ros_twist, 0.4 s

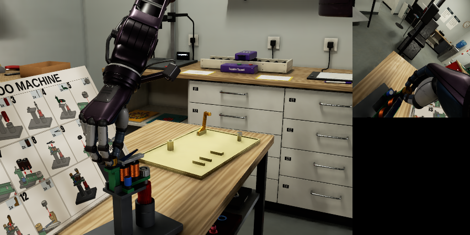R 502 76 169, -1 -1 -100, 58 82 -1, 11, tips 10 27 104, 20 51 105, 4 51 105, -8 34 51, -17 33 46. Base. Camera 435 683 402, -6 -96 -27, -100 7 0

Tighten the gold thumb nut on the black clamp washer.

twist: {linear: {x: 0.001, y: 0.000, z: 0.003}, angular: {x: 0.00, y: -0.02, z: -1.29}}
gripper: {position: 0.000}
thumb: {thumb_x: 0.004, thumb_y: -0.008, thumb_z: 0.006}
index: {index_x: 0.000, index_y: 0.002, index_z: 0.002}
middle: {middle_x: 0.000, middle_y: 0.003, middle_z: 0.003}
ring: {ring_x: 0.000, ring_y: 0.000, ring_z: -0.005}
little: {little_x: 0.000, little_y: 0.000, little_z: -0.002}
cmd_vel: {linear: {x: 0.000, y: 0.000}, angular: {z: 0.000}}
